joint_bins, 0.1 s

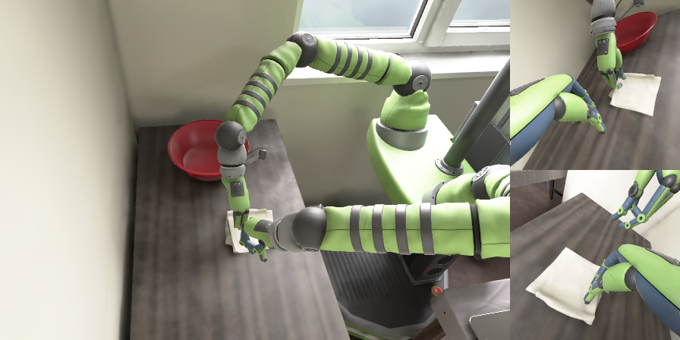R joints 4 71 47 70 -42 51 -47, 678 92 850, -1 -8 -100, 1 100 -8, 4, tips 17 28 146, 15 60 144, 6 34 81. L joints 39 35 44 101 -29 29 -34, 657 255 931, 0 0 -100, -70 71 0, 3, tips 17 -29 146, 15 -59 144, 6 -34 82. Torso joints 432. Camera 802 678 1703, -18 -66 -73, -98 18 7

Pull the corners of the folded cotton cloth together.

128 129 128 127 128 128 127 5 128 128 128 128 127 128 128 128 128 128 128 128 128 128 128 128 4 128 128 128 128 128 128 128 128 128 128
